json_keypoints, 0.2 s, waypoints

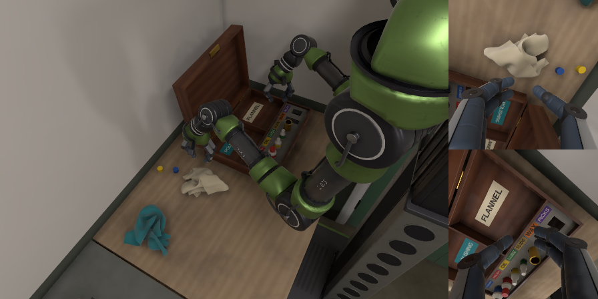R 411 -300 120, -1 0 -100, -77 -64 0, 34, tips 0 -26 145, 12 25 146, -12 25 147. L 532 88 118, -1 0 -100, 97 26 -1, 30, tips 0 24 145, 12 -23 147, -12 -23 147. Base. Camera 114 593 983, 33 -52 -79, -87 -49 -3
{"right": {"points": [411.3, -300.1, 239.5, 431.4, -282.8, 119.4, 389.8, -317.5, 119.6], "thumb": [0.0, -26.2, 145.0], "index": [11.5, 25.4, 146.5], "middle": [-11.5, 24.9, 146.7]}, "left": {"points": [532.7, 88.5, 238.2, 555.9, 94.7, 118.0, 507.6, 81.9, 118.4], "thumb": [0.0, 24.1, 145.3], "index": [11.5, -22.8, 146.5], "middle": [-11.5, -23.1, 146.8]}, "base": [0.0, 0.0, 0.000]}

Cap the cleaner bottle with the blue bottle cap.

{"right": {"points": [411.3, -300.1, 239.4, 431.5, -282.8, 119.3, 389.7, -317.7, 119.6], "thumb": [0.0, -25.4, 145.1], "index": [11.5, 25.5, 146.4], "middle": [-11.5, 25.2, 146.8]}, "left": {"points": [568.1, 116.9, 231.9, 591.3, 126.1, 111.9, 544.9, 107.5, 111.9], "thumb": [0.0, 24.3, 145.3], "index": [11.5, -22.7, 146.6], "middle": [-11.5, -23.2, 146.7]}}
